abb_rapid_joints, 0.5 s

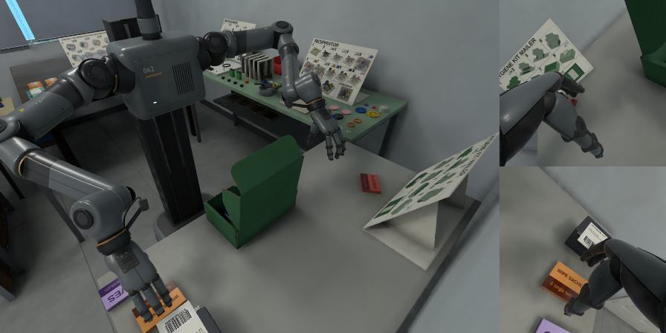R joints 35 76 -50 101 53 -45 41, 630 -361 874, 0 0 -100, 100 5 0, 84, tips 17 -4 124, 28 97 125, 6 97 125, -17 97 121. L joints 48 90 -65 120 51 -42 55, 584 301 932, 4 -1 -100, -99 12 -4, 96, tips 16 13 122, 29 -102 125, 6 -107 125, -18 -107 121. Torso joints 640. Base. Camera 1012 -361 1458, -62 48 -62, 64 77 -4
T_ROB_R: MoveAbsJ [35.2,75.5,-50.1,100.8,53.5,-45.4,41.2], vmax, fine, tool0;
T_ROB_R: g_MoveTo 84.2;
T_ROB_R: Set_thumb [17.0,-3.9,123.8];
T_ROB_R: Set_index [28.1,96.5,125.0];
T_ROB_R: Set_middle [5.6,97.1,124.8];
T_ROB_R: Set_ring [-17.1,97.2,121.1];
T_ROB_L: MoveAbsJ [47.7,90.0,-64.8,120.0,51.2,-41.7,55.4], vmax, fine, tool0;
T_ROB_L: g_MoveTo 96.0;
T_ROB_L: Set_thumb [16.3,13.0,121.8];
T_ROB_L: Set_index [28.7,-102.2,124.7];
T_ROB_L: Set_middle [5.6,-107.1,124.7];
T_ROB_L: Set_ring [-18.0,-107.4,121.4];
Set_torso [640.2];
Set_base [0.0,0.0,0.0];

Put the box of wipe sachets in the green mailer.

T_ROB_R: MoveAbsJ [32.1,70.2,-51.8,95.7,46.6,-41.2,43.3], vmax, fine, tool0;
T_ROB_R: g_MoveTo 84.5;
T_ROB_R: Set_thumb [16.3,-4.1,123.8];
T_ROB_R: Set_index [28.4,96.7,125.0];
T_ROB_R: Set_middle [5.6,97.3,124.8];
T_ROB_R: Set_ring [-17.4,97.3,121.1];
T_ROB_L: Set_thumb [16.5,13.0,121.8];
T_ROB_L: Set_index [29.3,-106.0,123.2];
T_ROB_L: Set_middle [5.6,-107.1,124.8];
T_ROB_L: Set_ring [-17.9,-107.4,121.4];
Set_base [-0.1,0.0,0.0];
